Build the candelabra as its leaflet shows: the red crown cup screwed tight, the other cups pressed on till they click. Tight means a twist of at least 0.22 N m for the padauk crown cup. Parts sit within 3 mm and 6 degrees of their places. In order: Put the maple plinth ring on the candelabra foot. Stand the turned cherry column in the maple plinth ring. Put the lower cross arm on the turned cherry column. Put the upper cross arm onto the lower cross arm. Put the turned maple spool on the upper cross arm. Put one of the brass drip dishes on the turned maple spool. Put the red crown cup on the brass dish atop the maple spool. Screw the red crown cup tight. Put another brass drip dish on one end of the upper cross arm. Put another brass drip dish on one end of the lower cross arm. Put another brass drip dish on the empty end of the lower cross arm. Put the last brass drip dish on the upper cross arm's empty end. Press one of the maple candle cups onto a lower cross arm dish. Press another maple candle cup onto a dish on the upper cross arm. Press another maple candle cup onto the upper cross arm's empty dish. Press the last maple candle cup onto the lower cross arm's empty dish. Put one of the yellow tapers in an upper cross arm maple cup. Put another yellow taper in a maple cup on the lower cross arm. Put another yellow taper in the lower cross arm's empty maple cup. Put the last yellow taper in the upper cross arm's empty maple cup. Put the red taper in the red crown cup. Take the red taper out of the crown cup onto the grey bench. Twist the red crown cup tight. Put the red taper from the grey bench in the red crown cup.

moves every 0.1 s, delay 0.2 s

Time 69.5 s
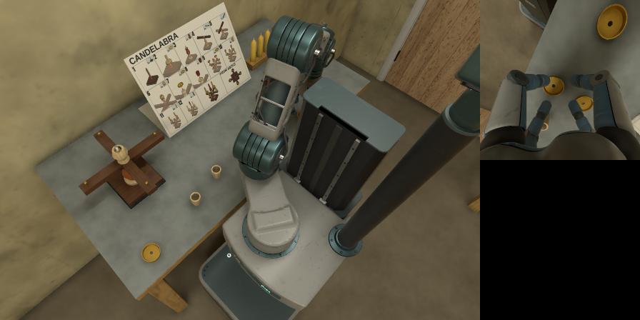C559 R562721438499600500449500586056t500462657i538500657m500538658r462500657e532613388

R500500500500500499500
hold
R499501501
R498509502
R498518502
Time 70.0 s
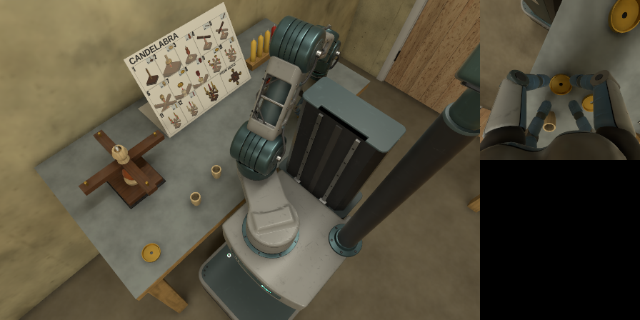C559 R564722438500600500450500586056t500462657i538500657m500538658r462500657e532614389

R499521502
R500518500
R500510499
hold
R499500500
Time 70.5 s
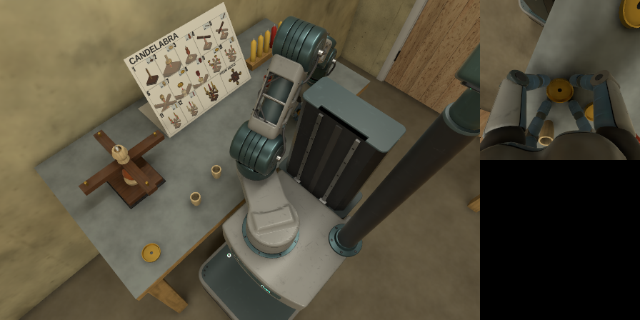C559 R564730439500600500450500586056t500462657i538500657m500538658r462500657e534617393

Rt500504500i495500500m500494500r504500500
R500500500
Rt500504500i495500500m500494500r504500500
Rt500499500i498500500m500499500r504500500
Rt500502499i496500498m500495498r503500499
Rt500506498i490500496m500489496r509500497
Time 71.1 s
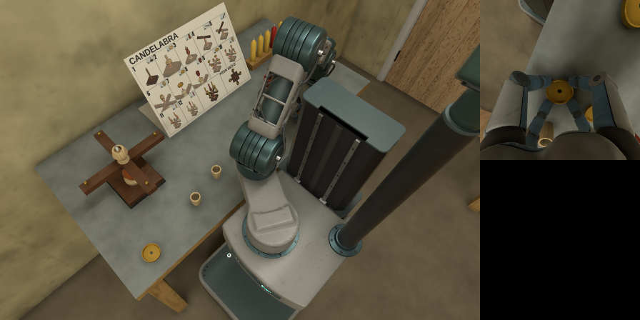C559 R563730439500600500450500586050t500465657i534500658m500534658r465500657e534617393

Rt500510497i484500494m500484494r514500495
Ri486500495
R500501500t500503499i494500499m500493498r506500498
Rt500501500i498500500m500497499r502500500
Ri496500499m500496499r503500499
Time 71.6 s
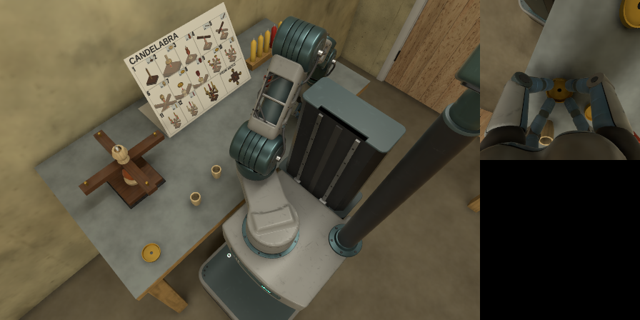C559 R563730439500600500450500586034t500472655i526500655m500526655r473500655e534617393

R500503500t500501500i495500499m500494498r504500499
R500502500t500502500i494500498m500493498r505500498
Rt500503499i492500497m500492497r507500497
Rt500504499i491500497m500491497r508500497
Rm500490496r509500497
hold
R500502500
Ri490500496
R500501500
R500495500
R498488499500499500500
R489482496500497500500
R479479493500495500500
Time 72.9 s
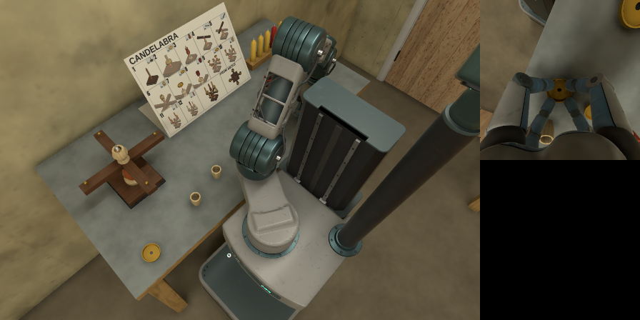C559 R563727439500600500449500586034t500473656i526500655m500525655r473500655e533616392

R467475489500493500500
R458471485500491500500
R450469483500488500500
R446469482500486500500
R445470480499485500500
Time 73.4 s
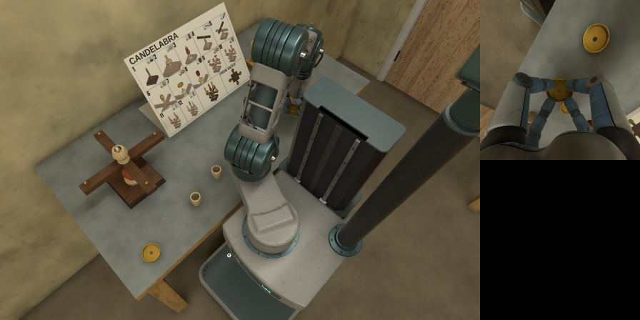C559 R545713433500600501437500578034t500473656i526500655m500525655r473500655e518608378

R444470480499483501500
R444471480499482501500
R444473479499482500500
R443475478499482500500
R442476477499481501500
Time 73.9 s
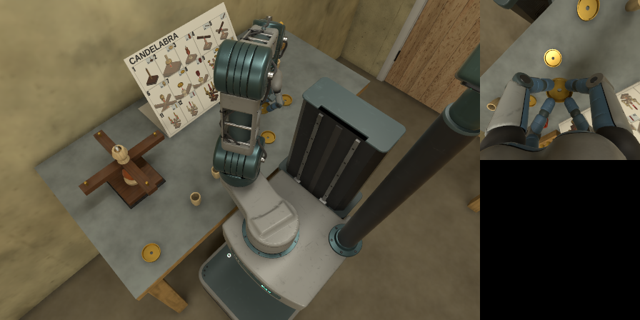C559 R515698422501600501417500555034t500473656i526500655m500525655r473500655e501605356

R441479476499480501500
R441481474499479500500
R441482473499479500500e497503474
R442483473500479501500
R443483473499480501500
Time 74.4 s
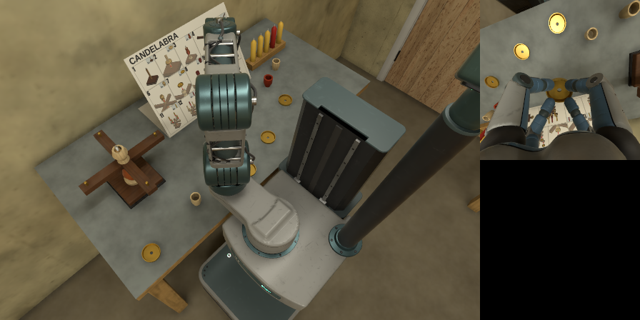C559 R484687408501600500402501522033t500473656i526500655m500525655r473500655e495606338

R442482472499480501500
R442482472500480501500
R442482472500480501500
R442482471499481500500
R442484472499482500500
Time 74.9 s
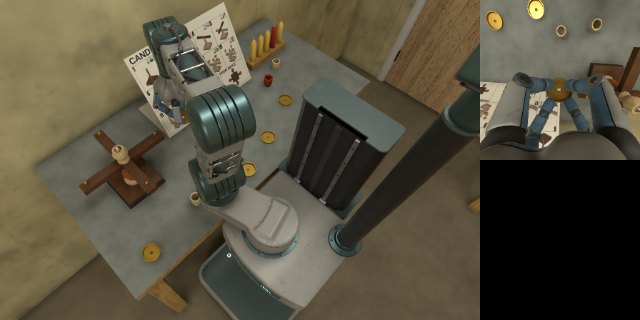C559 R454677393500600501401500485033t500473656i526500655m500525655r473500656e493606332

R442487472500483501500i491500496
R442490471500484501500
R444495472500486501500
R448500475499488501500
R458506480499491501500
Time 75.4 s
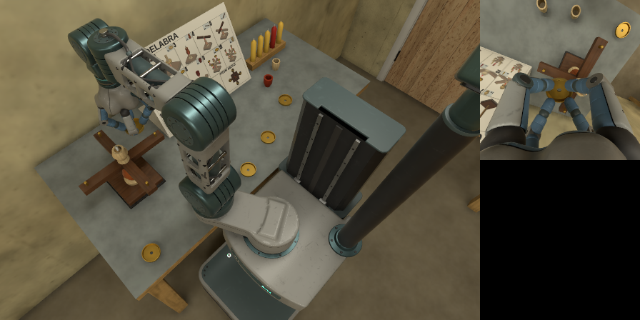C559 R424671377501600500410501456033t500473656i526500655m500525655r473500656e481605335

R470510486500493501500
R484507492
hold
hold
R500500501
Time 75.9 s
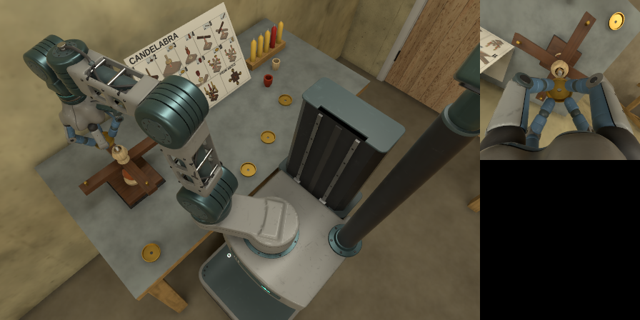C559 R410674370500600500415500447033t500473656i525500655m500525655r473500656e473606336

R501500500
R508500498
R515501496
R517501495
R514501495
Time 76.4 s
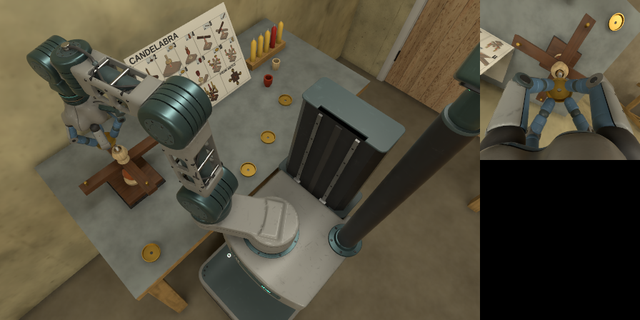C559 R413674370500600500415500447033t500473656i525500655m500525655r473500656e476606334

R508503497
R503505499
R500507500
R500508500
R500505500
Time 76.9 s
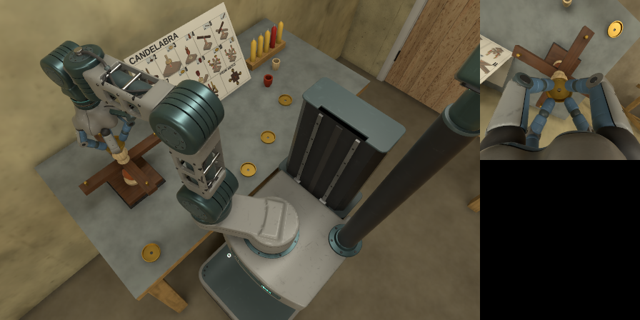C559 R417677369500600500415500447033t500473656i525500655m500525655r473500656e480605332

hold
R500500500
hold
R500501499
R500505499
R500509500
R500507500t500502499i495500498m500495498r505500498
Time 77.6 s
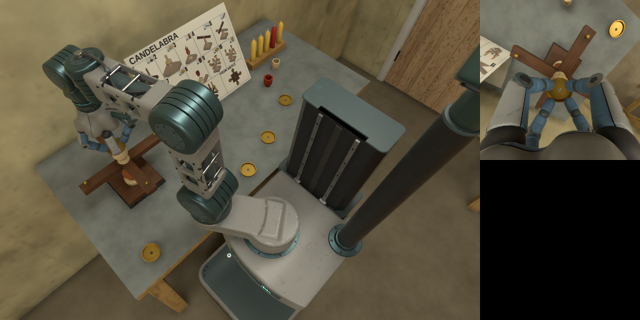C559 R417679368500600500415500447033t500473656i525500655m500525655r473500656e479605332

Rt500497501i502500501m500502501r499500501
R500500500t500494502i507500502m500508502r494500502
Rt500494502i509500502m500509502r493500502
Rt500494502i507500502r493500502
Rt500498501i503500501m500503501r495500501
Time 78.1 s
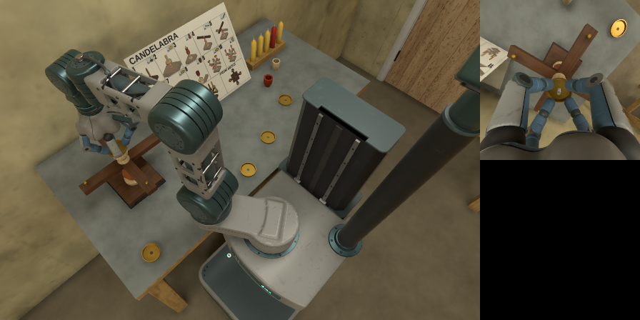C559 R417681369500600500415500447041t500469657i529500656m500529657r471500656e479606333

Rt500499500r499500500
R500499500t500501500
R501492501
R504484504500501500500t500501500
R513483514500503500500
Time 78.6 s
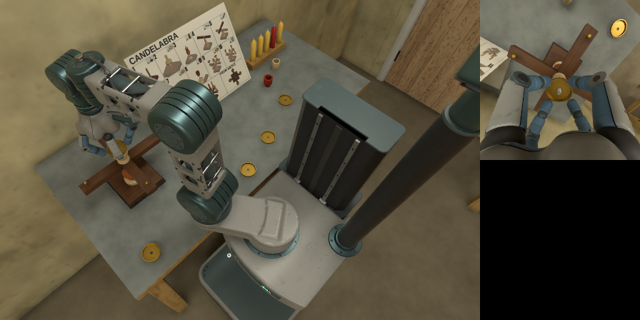C559 R417680369500600500415500447048t500466658i534500658m500534658r466500658e479606333

R522487525500505500500
R532491537500508500500
R539493544500510499500
R543495547500512499500
R544498547500513500500
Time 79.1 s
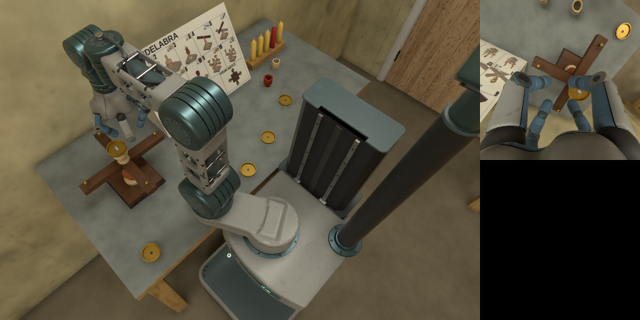C559 R430673384500600500410500457048t500467658i534500658m500534658r466500658e484605336

R544503545500513500500
R544506544500513500500
R544510544500514499500
R545514543500515499500
R545519541501515500500
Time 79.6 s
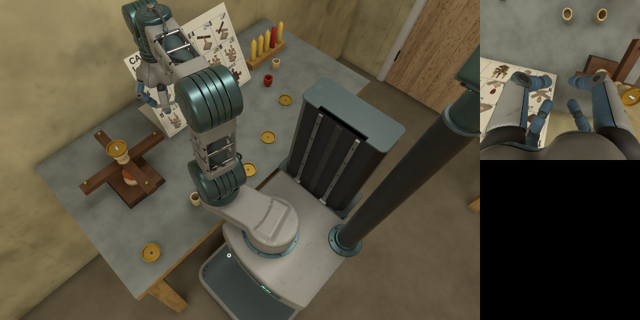C559 R454675408500600499402500481048t500467658i534500658m500534658r466500658e488605345

R545522539501514500500
R544524537501514499500
R543527537501514499500
R543528536501514500500
R544528536501514500500
